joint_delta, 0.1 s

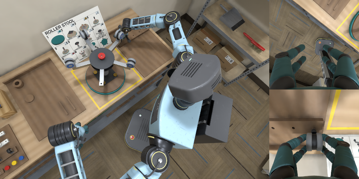R joints 90 69 -118 78 -102 47 138, 541 -515 864, 32 -18 -93, 49 87 0, 31, tips 19 -23 130, 19 24 131, -19 24 131, -19 -24 131. L joints 97 67 -74 116 -77 108 -35, 403 271 1125, 0 0 -100, 6 -100 0, 45, tips 18 30 131, 19 -31 131, -19 -31 131, -19 31 131. Torso joints 731. Base. Camera 217 240 1861, 5 -36 -93, -93 -36 9

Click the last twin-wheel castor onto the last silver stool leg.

R562551532555517573408485t500520492i500467485m500468485r500532485 L500501500501500500500499t500500500i500500500m500500500r500500500 B500500500
